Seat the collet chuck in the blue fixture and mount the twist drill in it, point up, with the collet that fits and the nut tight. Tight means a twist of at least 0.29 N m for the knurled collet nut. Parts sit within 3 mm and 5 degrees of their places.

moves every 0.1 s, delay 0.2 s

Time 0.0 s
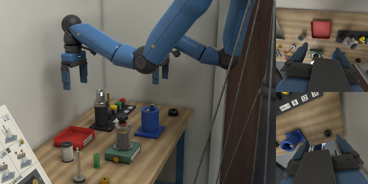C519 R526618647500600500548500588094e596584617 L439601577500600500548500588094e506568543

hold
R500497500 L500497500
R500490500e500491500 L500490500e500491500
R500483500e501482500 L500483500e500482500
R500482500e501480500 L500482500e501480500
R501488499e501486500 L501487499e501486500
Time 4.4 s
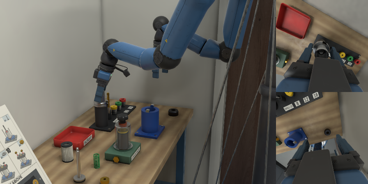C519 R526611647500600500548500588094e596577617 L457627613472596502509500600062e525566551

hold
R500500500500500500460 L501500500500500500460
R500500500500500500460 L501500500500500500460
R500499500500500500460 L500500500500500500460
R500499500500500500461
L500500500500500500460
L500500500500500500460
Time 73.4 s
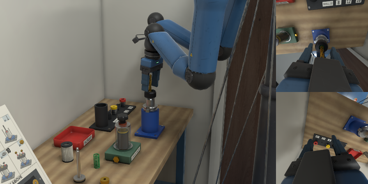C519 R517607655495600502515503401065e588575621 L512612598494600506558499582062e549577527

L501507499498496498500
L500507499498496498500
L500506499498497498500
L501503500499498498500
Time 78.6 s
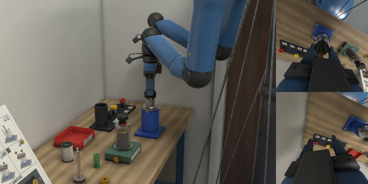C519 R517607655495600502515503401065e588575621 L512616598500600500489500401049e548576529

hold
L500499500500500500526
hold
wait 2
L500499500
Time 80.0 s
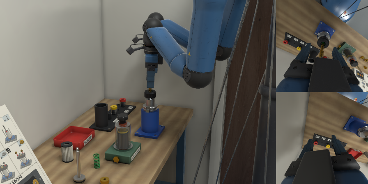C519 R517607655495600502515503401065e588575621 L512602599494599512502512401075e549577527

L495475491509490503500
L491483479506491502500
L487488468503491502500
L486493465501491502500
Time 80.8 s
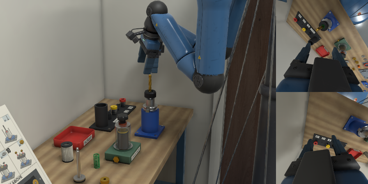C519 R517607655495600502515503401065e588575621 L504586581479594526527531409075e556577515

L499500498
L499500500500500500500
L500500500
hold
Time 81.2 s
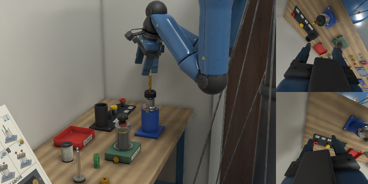C519 R517607655495600502515503401065e588575621 L503585579478594525529531409075e557577514

hold
hold
hold
hold
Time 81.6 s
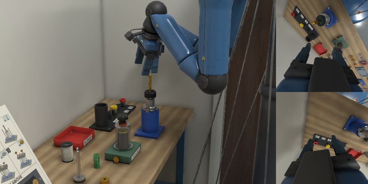C519 R517607655495600502515503401065e588575621 L503585579478594525529531409075e557577514

hold
hold
hold
hold
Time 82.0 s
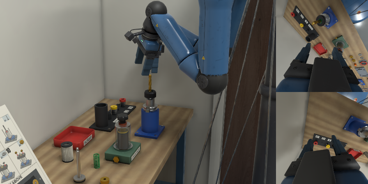C519 R517607655495600502515503401065e588575621 L503585579478594525529531409075e557577514

hold
hold
hold
hold
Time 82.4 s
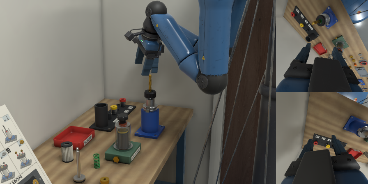C519 R517607655495600502515503401065e588575621 L503585579478594525529531409075e557577514

done
